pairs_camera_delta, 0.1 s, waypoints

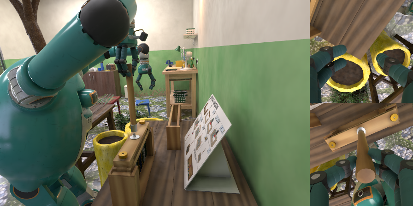R -92 -112 655, 4 97 25, -49 24 -84, 13, tips 0 -13 145, 12 18 146, -12 16 146. L -55 -99 1153, 6 96 27, -93 15 -34, 45, tips 0 32 145, 12 -30 147, -12 -31 147. Base. Camera 504, -6 -96 -28

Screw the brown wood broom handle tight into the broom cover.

R: position x=-1 y=+3 z=-1 rotation rx=+0.0 ry=+0.2 rz=+0.1 grip=-12 thumb thumb_x=+0 thumb_y=+23 thumb_z=-11 index index_x=+0 index_y=-19 index_z=-8 middle middle_x=+0 middle_y=-20 middle_z=-8 | L: position x=+0 y=+0 z=+0 grip=+1 thumb thumb_x=+0 thumb_y=+1 thumb_z=+0 index index_x=+0 index_y=-1 index_z=+0 middle middle_x=+0 middle_y=+0 middle_z=+0 | base forward=+0 left=+0 turn_left=+0.0
